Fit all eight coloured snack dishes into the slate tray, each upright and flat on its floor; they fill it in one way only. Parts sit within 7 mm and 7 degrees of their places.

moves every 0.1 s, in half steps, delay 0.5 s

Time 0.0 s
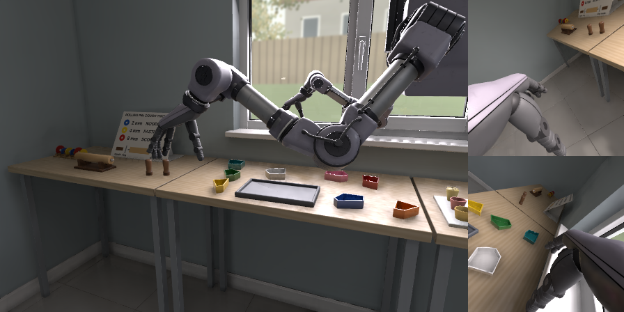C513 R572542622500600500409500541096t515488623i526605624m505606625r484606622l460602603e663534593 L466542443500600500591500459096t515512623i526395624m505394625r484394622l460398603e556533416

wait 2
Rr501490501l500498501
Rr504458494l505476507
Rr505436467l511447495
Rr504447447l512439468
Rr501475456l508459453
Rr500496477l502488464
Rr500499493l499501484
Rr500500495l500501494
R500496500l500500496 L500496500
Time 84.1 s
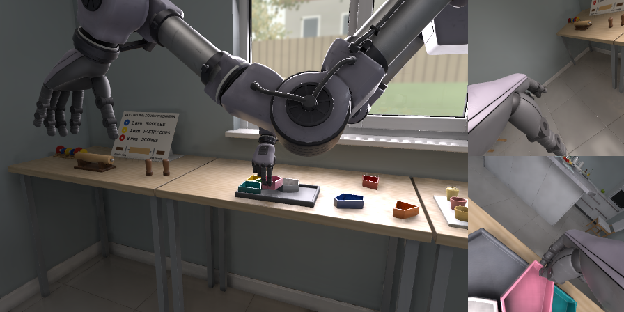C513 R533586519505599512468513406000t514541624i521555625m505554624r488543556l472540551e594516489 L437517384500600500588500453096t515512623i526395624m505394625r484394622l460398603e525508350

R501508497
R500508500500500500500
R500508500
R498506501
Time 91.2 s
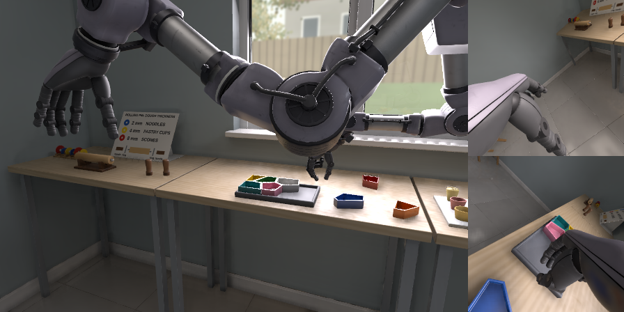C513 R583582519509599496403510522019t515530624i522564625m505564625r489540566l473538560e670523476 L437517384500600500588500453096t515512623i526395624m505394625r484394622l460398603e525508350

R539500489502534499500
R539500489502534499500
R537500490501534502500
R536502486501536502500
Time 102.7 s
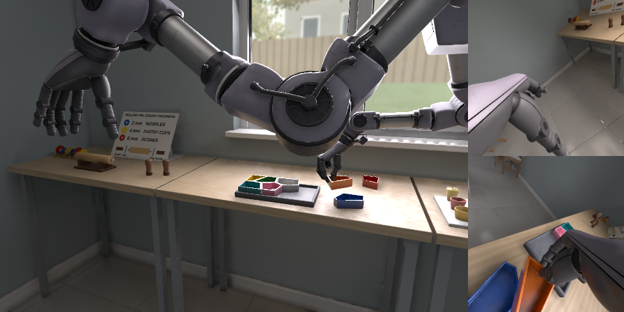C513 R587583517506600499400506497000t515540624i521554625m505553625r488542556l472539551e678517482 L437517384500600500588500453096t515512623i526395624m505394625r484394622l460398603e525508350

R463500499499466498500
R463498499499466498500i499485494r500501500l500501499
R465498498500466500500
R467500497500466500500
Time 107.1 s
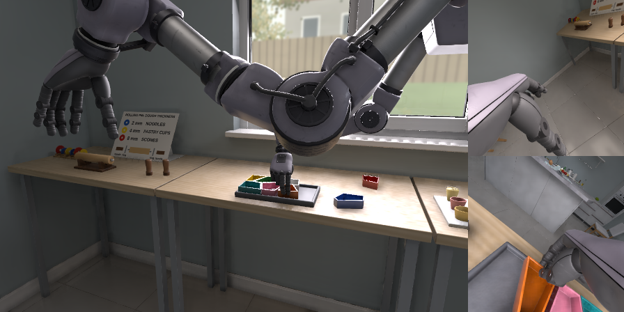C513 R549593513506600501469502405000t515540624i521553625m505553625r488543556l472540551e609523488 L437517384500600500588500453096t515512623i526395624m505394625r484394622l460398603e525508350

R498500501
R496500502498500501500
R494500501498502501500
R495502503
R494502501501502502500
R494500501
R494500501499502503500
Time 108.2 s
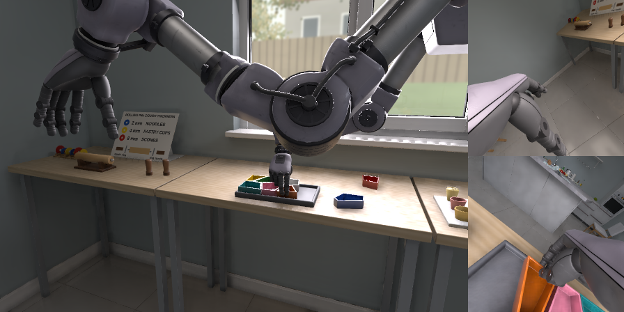C513 R548594514505600500468502405000t515540624i521553625m505553625r488543556l472540551e608523489 L437517384500600500588500453096t515512623i526395624m505394625r484394622l460398603e525508350

hold
Rt503520492i499489496m500492496
Rt501507498i500496499m500497499
R500502500t500499500i500501500m500501500
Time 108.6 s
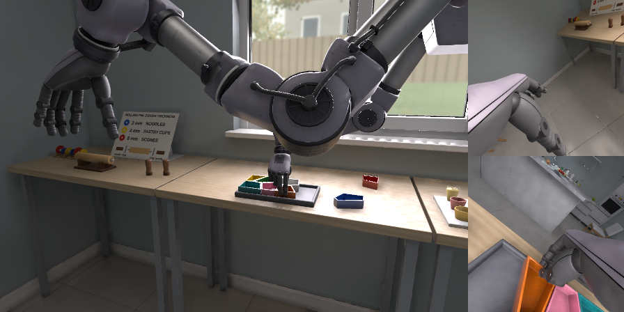C513 R547594514504600500467501406000t515540624i521553625m505553625r488543556l472540551e607522489 L437517384500600500588500453096t515512623i526395624m505394625r484394622l460398603e525508350

hold
Ri500501499
Rt500500499m500501500
Rt500498500i500503500m500503500
Rt500494500i501506500m500508500r500499503l500499502
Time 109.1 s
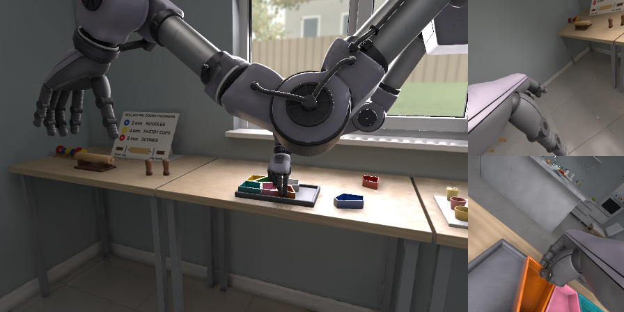C513 R547594514504600500467501406000t515539624i521554625m505553625r488543556l472540551e607522489 L437517384500600500588500453096t515512623i526395624m505394625r484394622l460398603e525508350

Rt500494500m500506500r500499505l501498505
Rt500496500r500499505l501497506
Rr500499505l501498506
Rr500499505
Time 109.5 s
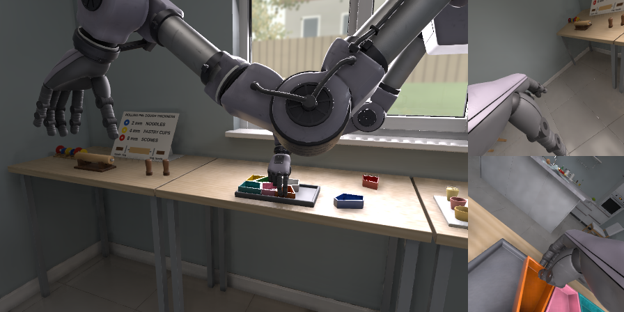C513 R547594514504600500467501406003t515537624i521556625m505555625r488543556l472540551e607522489 L437517384500600500588500453096t515512623i526395624m505394625r484394622l460398603e525508350

Rr500499504l500500503
Rr500499503
hold
R500498500t501498500i500502500m500503500
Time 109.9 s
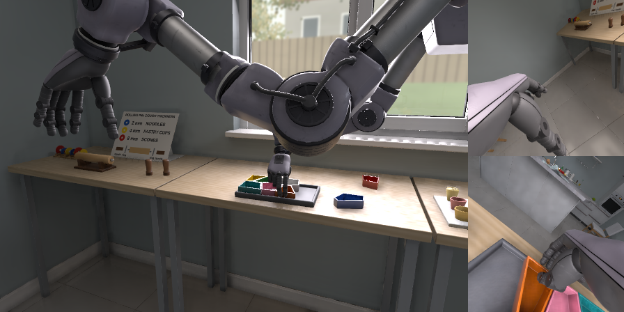C513 R547594514504600500467501406014t514532624i522561625m505561625r488542561l473538556e607522489 L437517384500600500588500453096t515512623i526395624m505394625r484394622l460398603e525508350

R499492498
R499486498m500502500
R500476500
R503466501500504500500
R513464500500514500500
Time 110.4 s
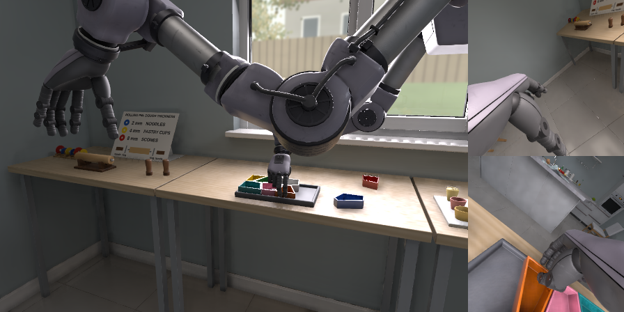C513 R547594514504600500467501406015t514532624i522562625m505561625r489540566l473537559e607522489 L437517384500600500588500453096t515512623i526395624m505394625r484394622l460398603e525508350

R524470499500524500500
R531478499500530500500
R529486499498534501500
R529492499498534501500
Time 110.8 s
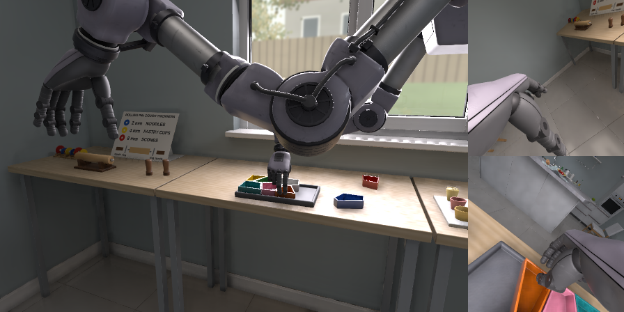C513 R546590514503600500467501406019t515530624i522564625m505564625r489540566l473537559e609523488 L437517384500600500588500453096t515512623i526395624m505394625r484394622l460398603e525508350

R530494498500534500500
R530496498501534502500
R530496498501534502500
R531496499500534500500
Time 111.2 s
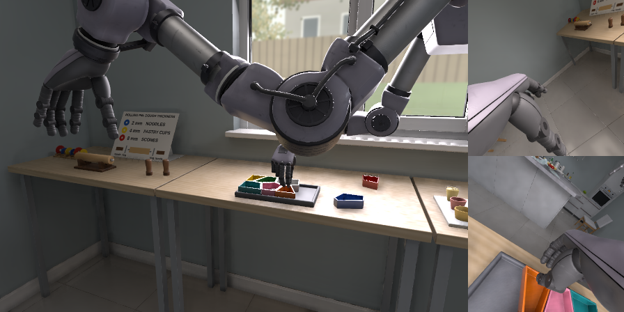C513 R551585514503600500453501412019t515530624i522564625m505564625r489540566l473537559e619526488 L437517384500600500588500453096t515512623i526395624m505394625r484394622l460398603e525508350

R530496500498532501500
R531498499499534503500
R533498499501534502500
R530500498500534500500
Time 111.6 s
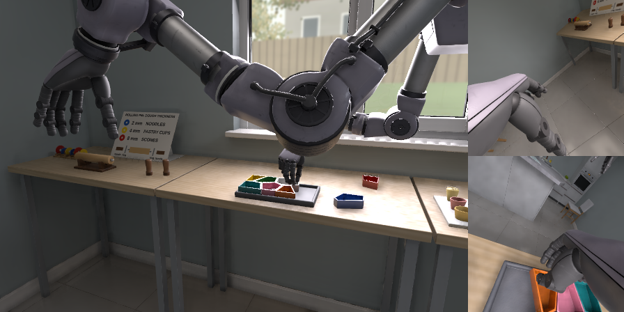C513 R557583513503600499432501427019t515530624i522564625m505564625r489540566l473537559e634528486 L437517384500600500588500453096t515512623i526395624m505394625r484394622l460398603e525508350

R529500499500534500500
R529500499501532502500
R532500497501532502500
R532502497500534500500
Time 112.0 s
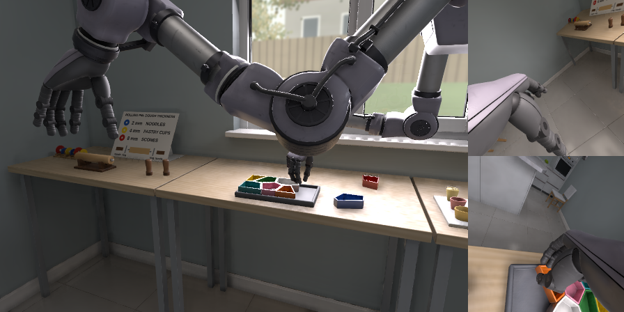C513 R563582513502600498416500445019t515530624i522564625m505564625r489540566l473537559e647528485 L437517384500600500588500453096t515512623i526395624m505394625r484394622l460398603e525508350

R530502498502534499500
R529502496503534501500
R530502498501532502500
R531502499500534500500
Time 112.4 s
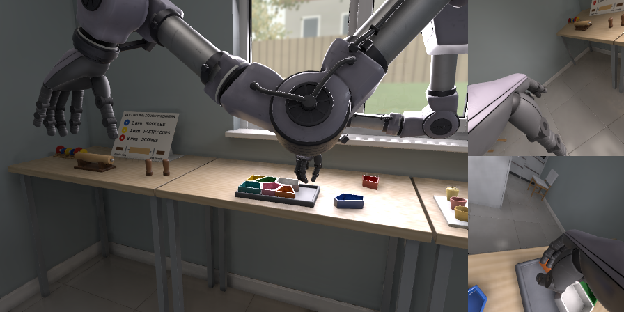C513 R569582513501600498405500468019t515530624i522564625m505564625r489540566l473537559e659526481 L437517384500600500588500453096t515512623i526395624m505394625r484394622l460398603e525508350

R530502502502534499500
R529504499502534499500
R529506496502532499500
R530508498502534499500
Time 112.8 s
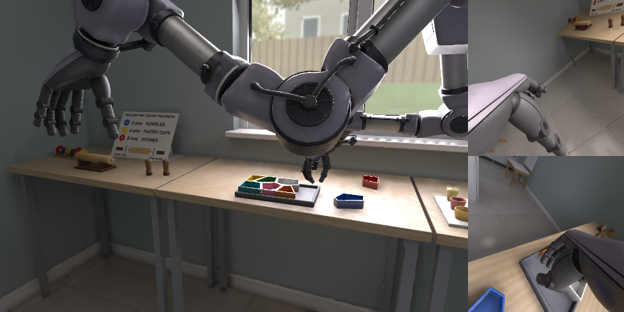C513 R576582512500600499400500493019t515530624i522564625m505564625r489540566l473537559e668524475 L437517384500600500588500453096t515512623i526395624m505394625r484394622l460398603e525508350

R530512498501534502500
R530516498501534502500
R530518498502534499500
R530520498501534497500
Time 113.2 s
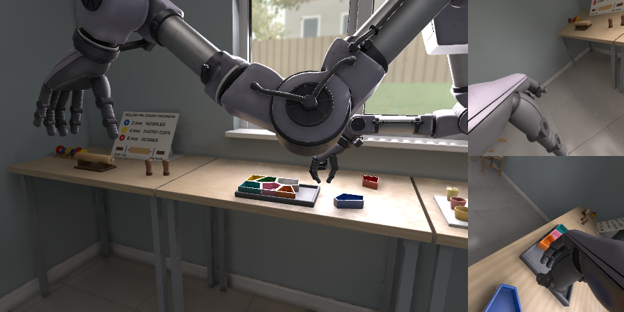C513 R582583512500600499402500518019t515530624i522564625m505564625r489540566l473537559e675522469 L437517384500600500588500453096t515512623i526395624m505394625r484394622l460398603e525508350

R529520499502532499500
R526518498502530499500
R521516498502526499500
R513512500500518500500
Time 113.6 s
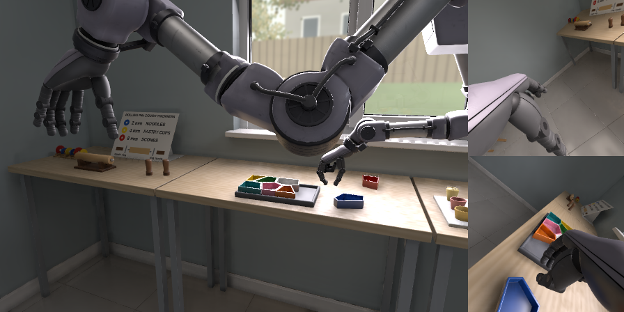C513 R589585512499600499409499541019t515530624i522564625m505564625r489540566l473537559e678520460 L437517384500600500588500453096t515512623i526395624m505394625r484394622l460398603e525508350

R509506500500510500500
R506502499500506500500
hold
R500502500
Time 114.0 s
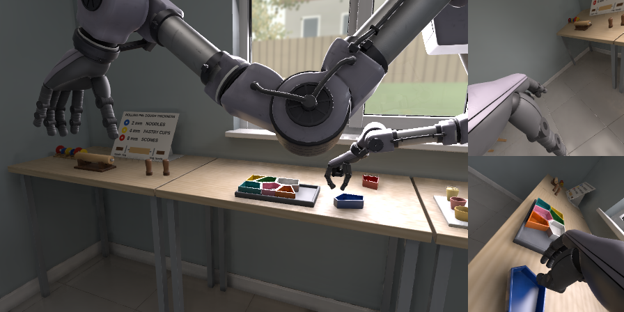C513 R595589511500600500421500562019t515530624i522564625m505564625r489540566l473537559e679519452 L437517384500600500588500453096t515512623i526395624m505394625r484394622l460398603e525508350

hold
hold
R501504502
R501510502
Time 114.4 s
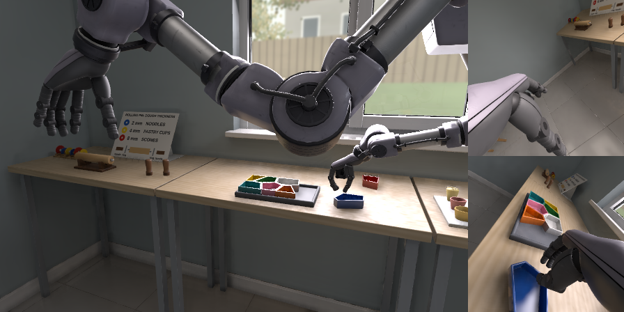C513 R597590511499600500428500570019t515530624i522564625m505564625r489540566l473537559e679519450 L437517384500600500588500453096t515512623i526395624m505394625r484394622l460398603e525508350

R501518502
R500522500
R502524499502498499500
R503520501
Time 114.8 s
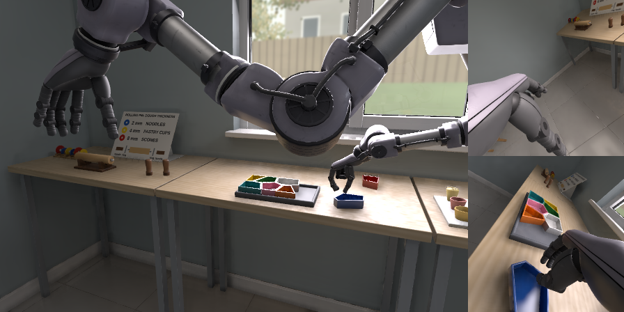C513 R597591511499600500428500570019t515530624i522564625m505564625r489540566l473537559e679519450 L437517384500600500588500453096t515512623i526395624m505394625r484394622l460398603e525508350

R501516502
R501510502
R500504500
hold
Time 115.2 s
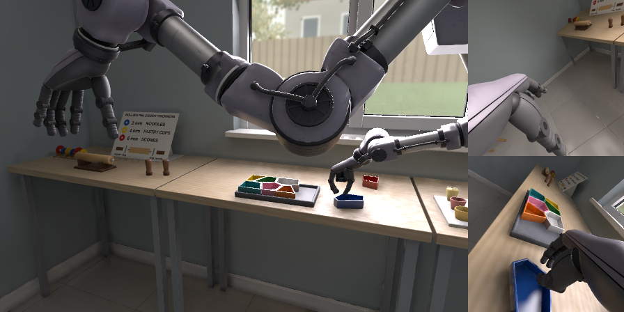C513 R598594512500600500428500569019t515530624i522564625m505564625r489540566l473537559e678520450 L437517384500600500588500453096t515512623i526395624m505394625r484394622l460398603e525508350

hold
Rt500501500m500499500
Rt500504500i500498500m500495500
hold
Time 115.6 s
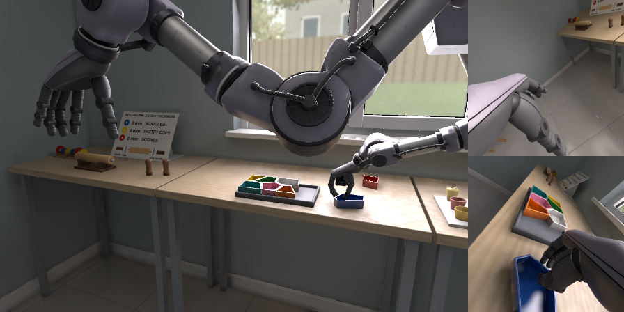C513 R598598512500600501427499569019t515530624i522564625m505564625r489540566l473537559e677520450 L437517384500600500588500453096t515512623i526395624m505394625r484394622l460398603e525508350

Rt500504500i500497500m500495500
Rt500503500i500497500m500495500
Rt500503500m500495500
Rt500503500i500497500m500495500
Rt500503501i500497501m500499500
Rt500503501m500501500
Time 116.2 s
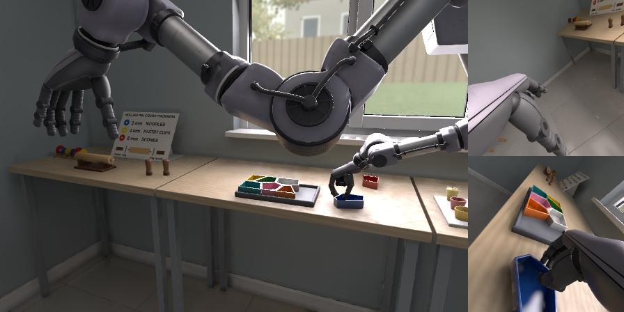C513 R598598512500600501427499569014t515532624i522562625m505560625r489540566l473537559e677520450 L437517384500600500588500453096t515512623i526395624m505394625r484394622l460398603e525508350

Rt499504500i500496500
Rt500506500i499494500
Rt500502500
Rt501507498i500497499m500497499
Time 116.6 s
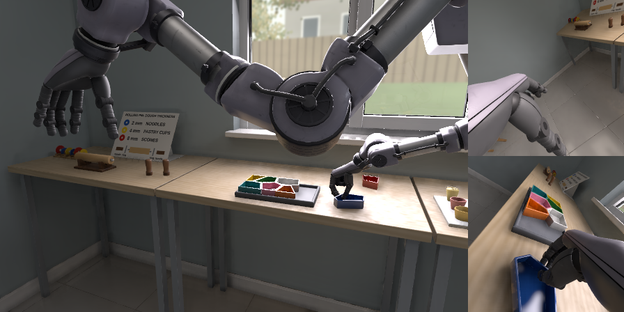C513 R598598512500600501427499569006t515536624i522559625m505555626r489540566l473537559e677520450 L437517384500600500588500453096t515512623i526395624m505394625r484394622l460398603e525508350

Rt502518492i499493496m500492496r500500498l500501498
R500502500t503528487i499488494m500488494r500500497l500500497
Rt503529486i499486493m500488493
Ri499485493m500487493r500500497l500500498
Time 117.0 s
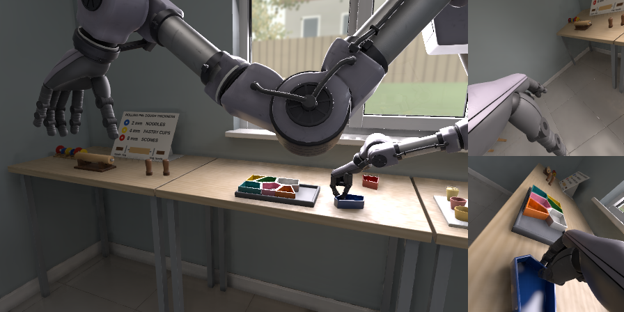C513 R598598512500600501427499569002t515539625i521556626m505556626r489540566l473537559e677520450 L437517384500600500588500453096t515512623i526395624m505394625r484394622l460398603e525508350

Rt504527487r500500497l500500498
Rm500488494l500500498
Rr500500497l500500498
hold
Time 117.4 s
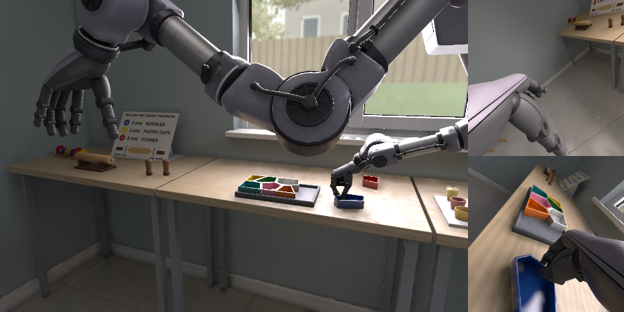C513 R598598512500600501427499569000t515541624i521555625m505554625r489540564l473538557e677520450 L437517384500600500588500453096t515512623i526395624m505394625r484394622l460398603e525508350

R500498500r500501497l500501498
R500492500
R500486500
R500478500r500501498l500501498
R500470500
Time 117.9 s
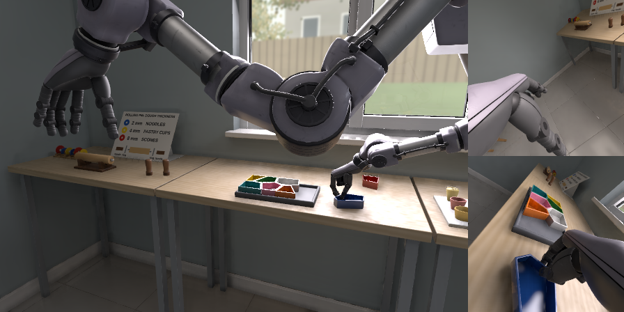C513 R598598512500600501427499569000t515541624i521555625m505554625r489540560l473538554e677520450 L437517384500600500588500453096t515512623i526395624m505394625r484394622l460398603e525508350

R498464501499504498500
R496462500499508498500
R488464504497518499500
R484470508497526499500
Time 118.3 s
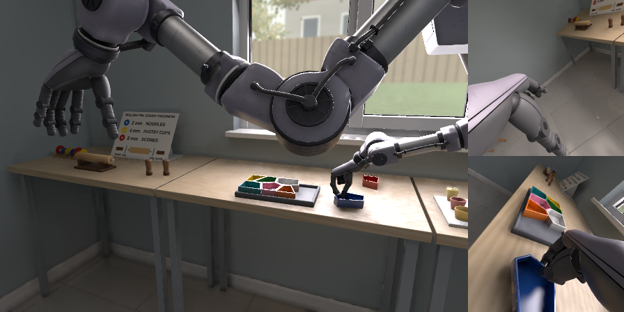C513 R598596512500600501427499569000t515541624i521555625m505554625r488541557l473539553e677520450 L437517384500600500588500453096t515512623i526395624m505394625r484394622l460398603e525508350

R480476513499532498500
R479482511499534498500
R478488509499534498500
R480490510500532500500
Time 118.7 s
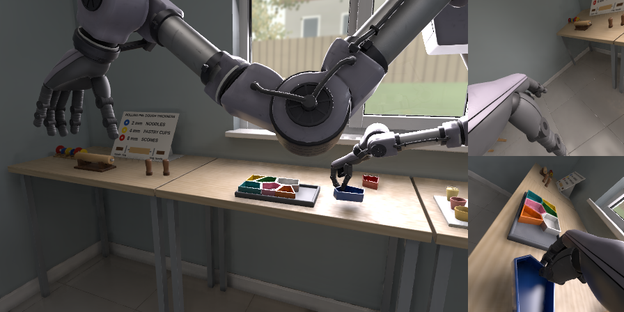C513 R597589512500600500430500572000t515541624i521555625m505554624r488542556l472539551e678519449 L437517384500600500588500453096t515512623i526395624m505394625r484394622l460398603e525508350

R480492510500532500500
R480494510499534498500
R479494511499534498500
R479496511499532498500
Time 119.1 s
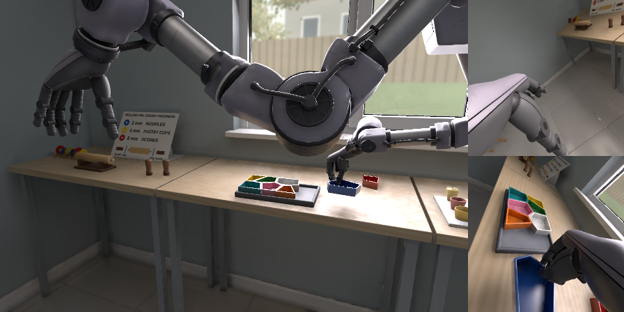C513 R593584514501600499449501586000t515541624i521555625m505554624r488542556l472539551e672522446 L437517384500600500588500453096t515512623i526395624m505394625r484394622l460398603e525508350

R479498511499532498500
R479500511499534498500
R478498509499534498500
R480498508500534500500
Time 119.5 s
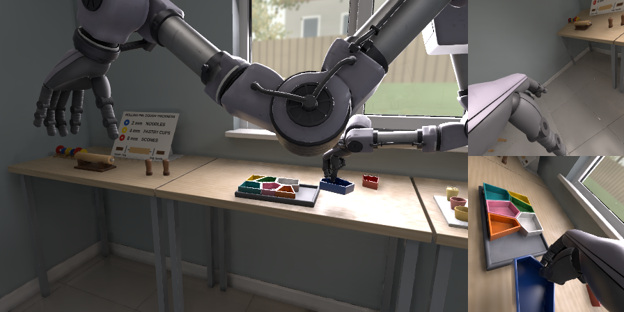C513 R589583516501600498472502596000t515541624i521555625m505554624r488542556l472539551e662526444 L437517384500600500588500453096t515512623i526395624m505394625r484394622l460398603e525508350

R480498508498534501500
R480500510497532499500
R481502512499532498500
R483504511499534498500
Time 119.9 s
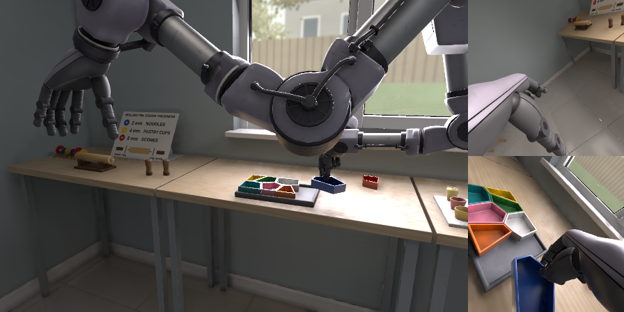C513 R585582518501600497496503600000t515541624i521555625m505554624r488542556l472539551e651528444 L437517384500600500588500453096t515512623i526395624m505394625r484394622l460398603e525508350

R482506509498534501500
R480508508498532501500
R480508508498532501500
R480508508498532501500
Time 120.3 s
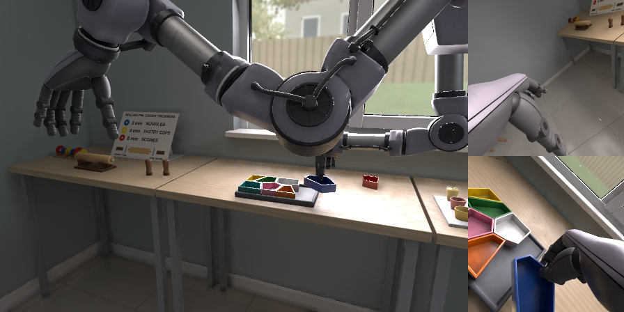C513 R580582520500600496521504598000t515541624i521555625m505554624r488542556l472539551e641530447 L437517384500600500588500453096t515512623i526395624m505394625r484394622l460398603e525508350

R480508510500530500500
R484506508499524498500
R489504506499518498500
R496500505498512501500
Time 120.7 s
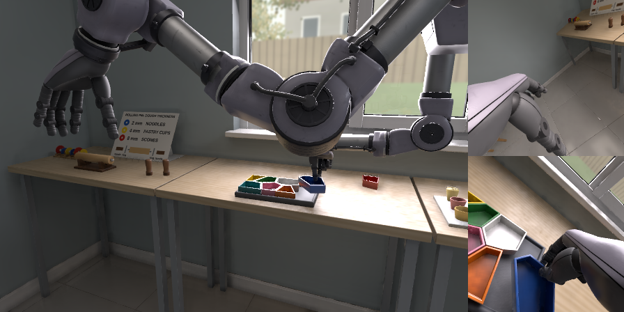C513 R576584522499600496544504590000t515541624i521555625m505554624r488542556l472539551e632531451 L437517384500600500588500453096t515512623i526395624m505394625r484394622l460398603e525508350

R499500503
hold
hold
hold
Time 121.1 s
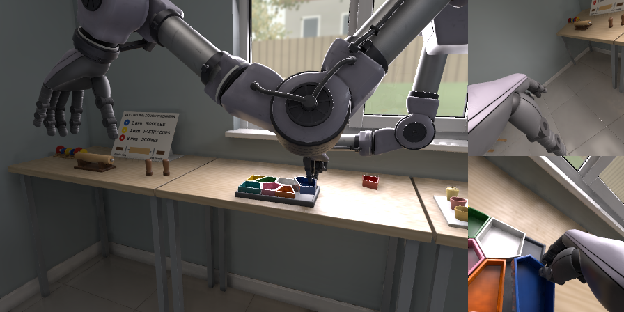C513 R572586524498600496562504578000t515541624i521555625m505554624r488542556l472539551e623531457 L437517384500600500588500453096t515512623i526395624m505394625r484394622l460398603e525508350

R499502503496500502500
R500506504491502505500
R500506504490502507500
R499504503
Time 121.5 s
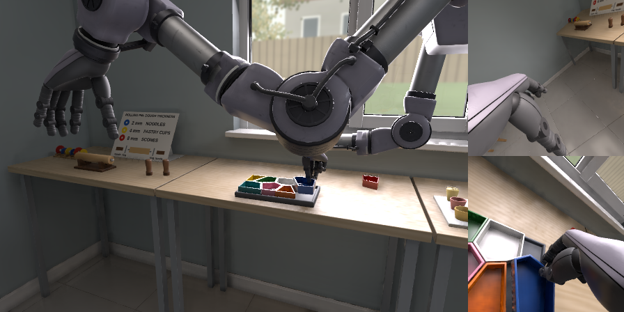C513 R572586524498600495564505577000t515541624i521555625m505554624r488542556l472539551e622531458 L437517384500600500588500453096t515512623i526395624m505394625r484394622l460398603e525508350

hold
R498504501
R500506500
R500508500
R500510500
